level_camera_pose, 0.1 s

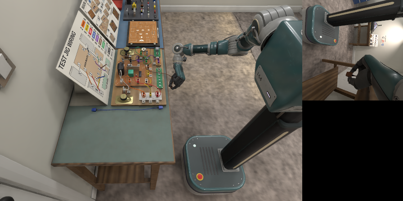R 142 862 707, -55 71 -43, 63 2 -78, 3, tips 14 34 124, 16 59 125, 7 45 63, -10 43 56, -22 42 51. Base. Camera 1550, 1 82 57, 100 -1 0
R536716427445571457563502422003t500500500i500500500m500500500r500500500l500500500 B500500500

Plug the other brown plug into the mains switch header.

R537710427442570458559502420000t502515495i502485494
